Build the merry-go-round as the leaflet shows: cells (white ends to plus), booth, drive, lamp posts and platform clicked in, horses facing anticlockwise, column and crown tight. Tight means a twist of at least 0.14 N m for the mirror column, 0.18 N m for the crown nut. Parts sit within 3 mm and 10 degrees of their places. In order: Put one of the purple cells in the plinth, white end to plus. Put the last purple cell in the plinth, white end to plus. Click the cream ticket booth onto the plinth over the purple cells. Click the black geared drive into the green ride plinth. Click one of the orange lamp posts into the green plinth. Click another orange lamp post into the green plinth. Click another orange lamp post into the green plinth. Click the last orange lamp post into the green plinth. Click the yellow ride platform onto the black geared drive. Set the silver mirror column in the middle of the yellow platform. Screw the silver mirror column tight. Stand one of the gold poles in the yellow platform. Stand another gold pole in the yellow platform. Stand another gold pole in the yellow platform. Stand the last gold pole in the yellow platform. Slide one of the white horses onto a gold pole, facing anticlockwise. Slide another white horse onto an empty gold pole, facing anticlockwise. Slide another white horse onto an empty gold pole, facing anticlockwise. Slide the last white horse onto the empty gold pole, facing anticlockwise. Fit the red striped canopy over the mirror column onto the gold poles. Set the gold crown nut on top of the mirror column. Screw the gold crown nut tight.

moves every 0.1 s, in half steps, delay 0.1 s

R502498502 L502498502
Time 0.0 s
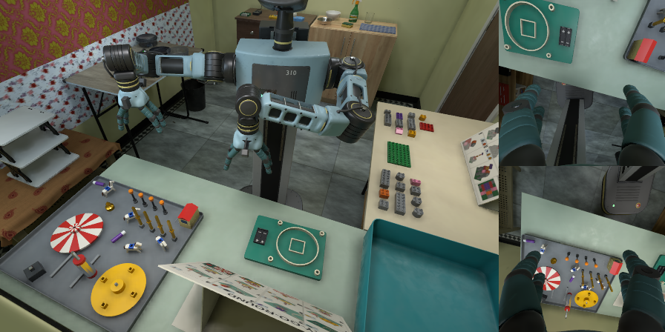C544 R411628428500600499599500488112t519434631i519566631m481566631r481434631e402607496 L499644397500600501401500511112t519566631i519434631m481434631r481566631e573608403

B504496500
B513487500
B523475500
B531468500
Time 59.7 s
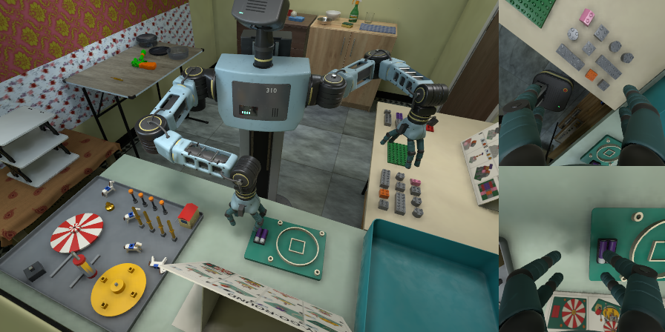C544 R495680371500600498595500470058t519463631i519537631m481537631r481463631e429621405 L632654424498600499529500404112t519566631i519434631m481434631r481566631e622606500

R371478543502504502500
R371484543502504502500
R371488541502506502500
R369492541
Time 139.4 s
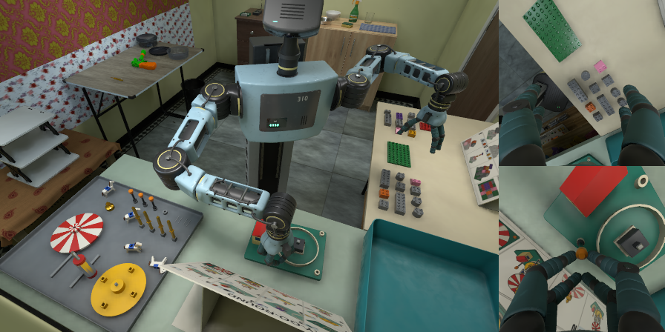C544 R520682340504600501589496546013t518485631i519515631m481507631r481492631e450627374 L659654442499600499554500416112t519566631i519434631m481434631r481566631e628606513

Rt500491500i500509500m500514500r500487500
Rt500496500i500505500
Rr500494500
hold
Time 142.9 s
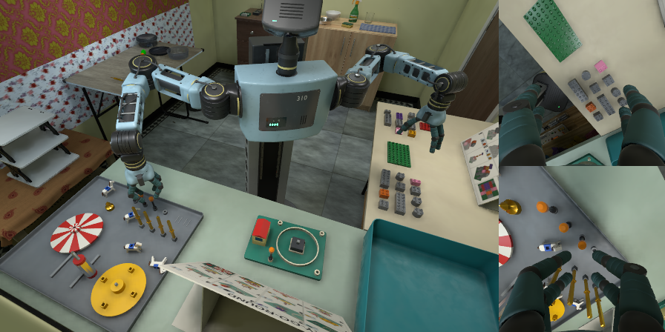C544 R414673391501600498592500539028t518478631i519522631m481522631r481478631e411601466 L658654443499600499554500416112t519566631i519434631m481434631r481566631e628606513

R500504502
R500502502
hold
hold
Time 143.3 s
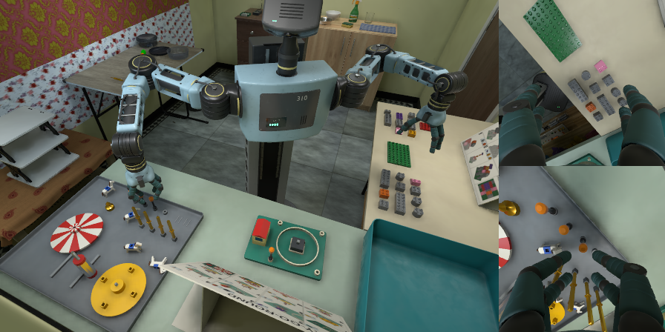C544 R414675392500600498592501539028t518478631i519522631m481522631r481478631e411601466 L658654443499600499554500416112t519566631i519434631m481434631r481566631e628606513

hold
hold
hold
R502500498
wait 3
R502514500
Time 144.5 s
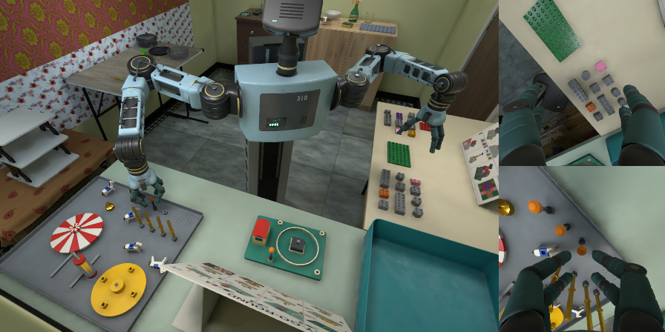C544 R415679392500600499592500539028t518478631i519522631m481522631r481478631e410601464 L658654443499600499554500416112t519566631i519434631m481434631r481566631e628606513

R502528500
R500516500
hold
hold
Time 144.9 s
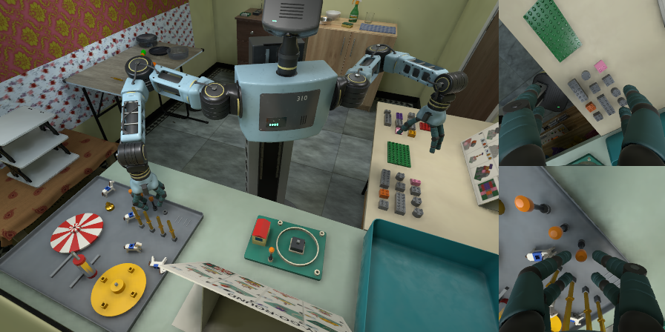C544 R415684392500600499592500539028t518478631i519522631m481522631r481478631e409601462 L658654443499600499554500416112t519566631i519434631m481434631r481566631e628606513

hold
Rt500504500i500495500m500496500r500504500
hold
Rt500504500i500495500m500496500r500504500
Rt500504500i500495500m500496500r500504500
Rt500504500i500495500m500496500r500504500
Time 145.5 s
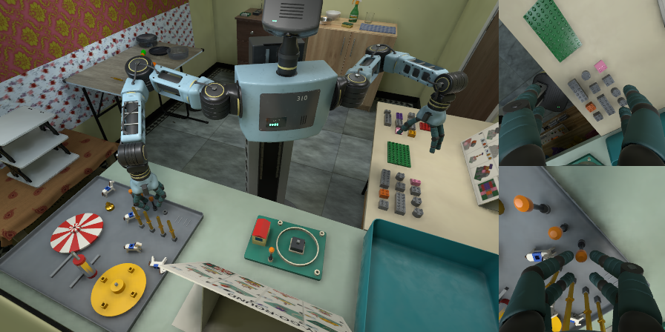C544 R415684392500600498592501539021t518482631i519518631m481518631r481481631e409601462 L658654443499600499554500416112t519566631i519434631m481434631r481566631e628606513

Rt500504500i500495500m500496500r500504500
Rt500504500i500495500m500496500r500504500
Rt500499500i500500499m500496500r500504500
Rt500499500m500496501r500504501
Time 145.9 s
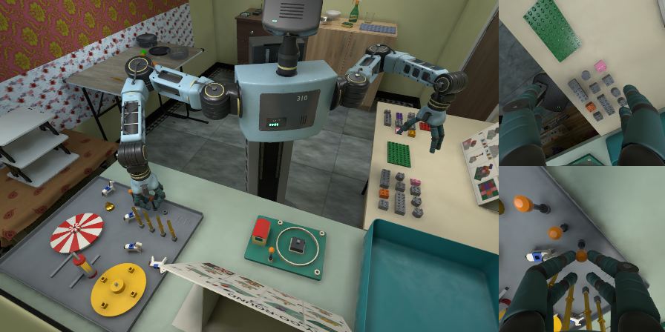C544 R415684392500600498592501539013t518485631i519514632m481514631r481486631e409601462 L658654443499600499554500416112t519566631i519434631m481434631r481566631e628606513

Ri500500499m500496500r500504500
Rm500496500r500505500
Ri500501500m500495500r500505500
Rm500495500r500505500
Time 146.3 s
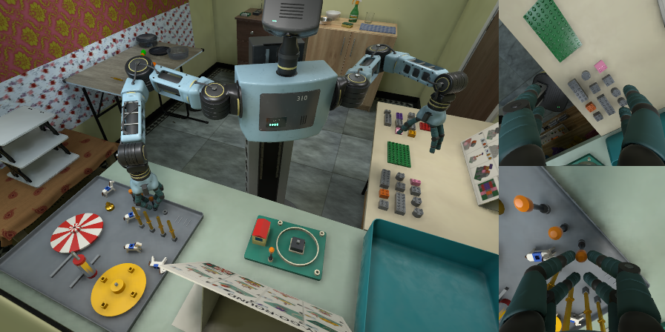C544 R415684392500600498592501539015t518484631i519515631m481509631r481491631e409601462 L658654443499600499554500416112t519566631i519434631m481434631r481566631e628606513

Rm500495500r500504500
Rt500504499i500495499m500496498r500504498
Rt500505500i500496501m500497500r500503500
Rt500505500i500496500
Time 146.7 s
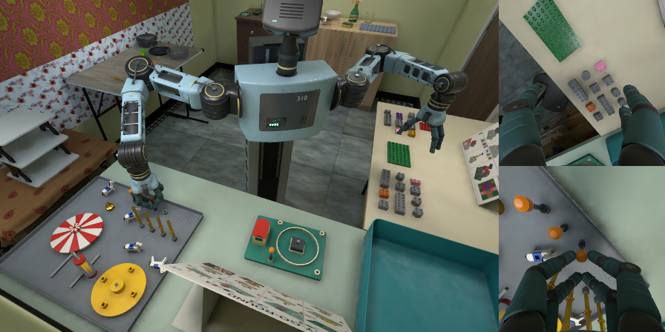C544 R415684392500600498592501539014t518485631i519515631m481506631r481493631e409601462 L658654443499600499554500416112t519566631i519434631m481434631r481566631e628606513

Rt500502499i500497499m500495498r500506498
Rt500504497i500492496m500490495r500510495
hold
Rt500506498i500490496m500489495r500511495
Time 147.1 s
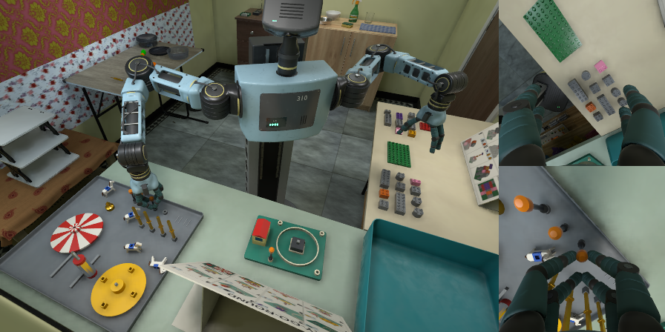C544 R415684392500600498592501539012t518486631i519514631m481506631r481494632e409601462 L658654443499600499554500416112t519566631i519434631m481434631r481566631e628606513

Ri500491497
hold
R500498500
R500492500
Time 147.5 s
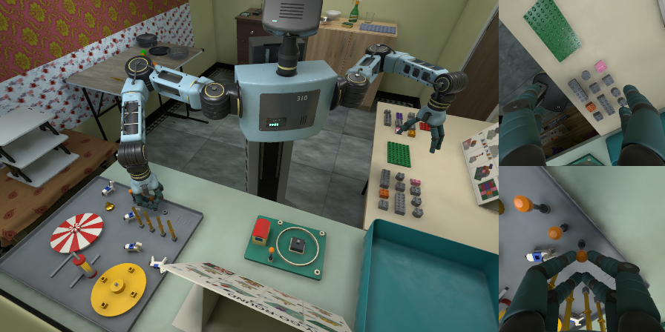C544 R415684392500600498592501539012t518486631i519514631m481506631r481494631e409601462 L658654443499600499554500416112t519566631i519434631m481434631r481566631e628606513

R498486500
R498476500
R500470498
R500470498e505502510
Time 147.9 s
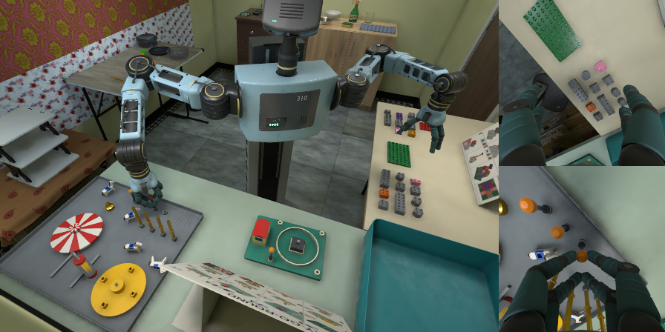C544 R415682392500600498592501539012t518487631i519514631m481506631r481494631e410601463 L658654443499600499554500416112t519566631i519434631m481434631r481566631e628606513

R502476500e502508506
R502486500e502504504
R500492500e500504504
Re500502498
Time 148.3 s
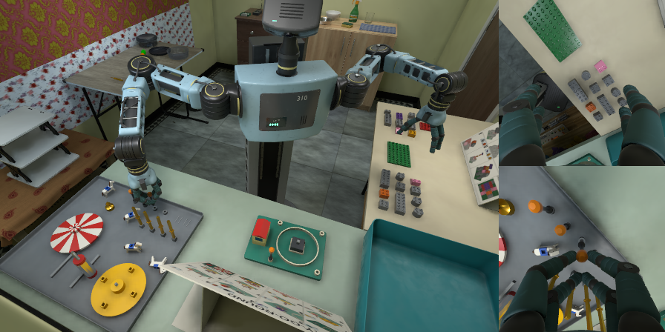C544 R415678392500600498592501539012t518487631i519514631m481506631r481494631e410601465 L658654443499600499554500416112t519566631i519434631m481434631r481566631e628606513

hold
hold
hold
R508480495
R519460489
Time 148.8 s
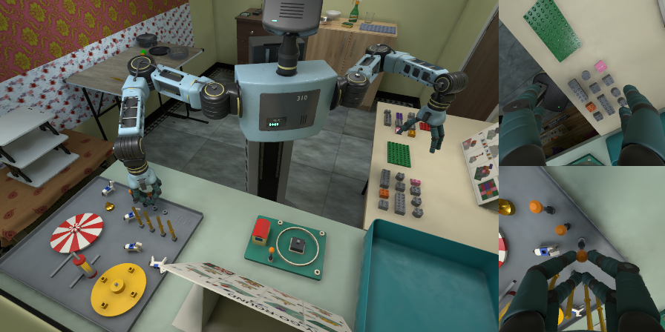C544 R415678391500600499592501539012t518487631i519514631m481506631r481494631e410601465 L658654443499600499554500416112t519566631i519434631m481434631r481566631e628605513

R548440476
R576434463
R599436453
R610444446502498498500
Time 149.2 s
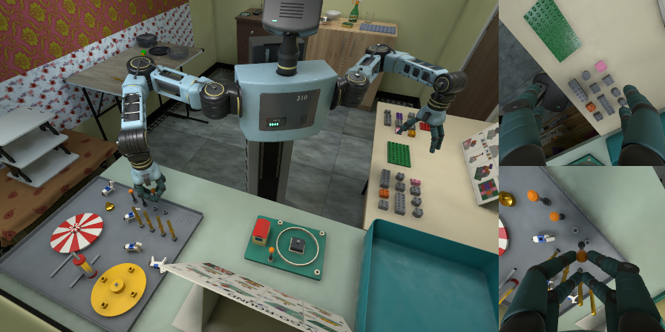C544 R423669388500600498592501539012t518487631i519514631m481506631r481494631e410601463 L658654443499600499554500416112t519566631i519434631m481434631r481566631e628605513

R622452445
R633458446502496498500e471530378
R635462450e478536367
R633466452500496498500
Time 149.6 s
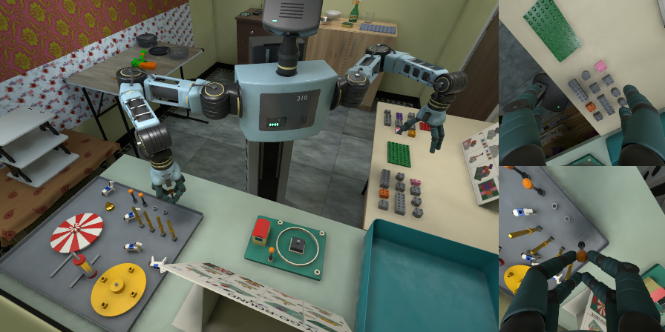C544 R445660379500600499592501540012t518487631i519514631m481506631r481494631e404605443 L658654443499600499554500416112t519566631i519434631m481434631r481566631e628606513

R633474454500496498500
R635480458
R640486464500496498500
R644488472
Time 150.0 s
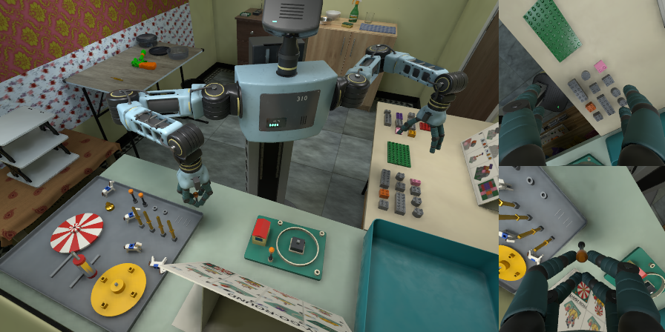C544 R464656373500600499591501541012t518487631i519514631m481506631r481494631e405610424 L658654443499600499554500416112t519566631i519434631m481434631r481566631e628606513

R647490481500496496500
R647492487500496496500e584526358
R646496498e595518371
R645500506500496498500e602514382
